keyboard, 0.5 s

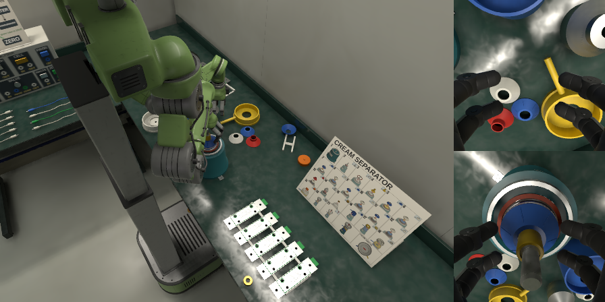R -105 940 862, 0 100 1, -96 0 27, 64, tips 19 -40 141, 18 40 141, -18 39 141, -18 -40 141. L -59 992 1097, -1 100 0, 7 0 100, 57, tips 18 36 137, 18 -37 137, -18 -37 137, -18 37 137. Base. Camera 1919, -2 77 64, 100 2 0

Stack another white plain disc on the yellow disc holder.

R> d4 r53 s2 x1 L> d21 f17 s17 q10
